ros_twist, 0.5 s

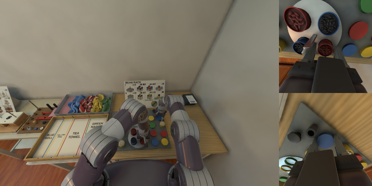R 554 -211 23, 0 0 -100, -62 -79 0, 55. L 339 -39 50, 0 0 -100, -5 -100 0, 59. Base. Camera 26 -3 866, 72 -2 -69, -3 -100 0

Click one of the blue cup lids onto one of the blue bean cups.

right_twist: {linear: {x: -0.034, y: 0.040, z: 0.116}, angular: {x: 0.00, y: 0.00, z: 0.00}}
right_gripper: {position: 0.044}
left_twist: {linear: {x: -0.010, y: 0.104, z: 0.102}, angular: {x: 0.00, y: 0.00, z: 0.00}}
left_gripper: {position: 0.063}
cmd_vel: {linear: {x: 0.000, y: 0.000}, angular: {z: 0.000}}
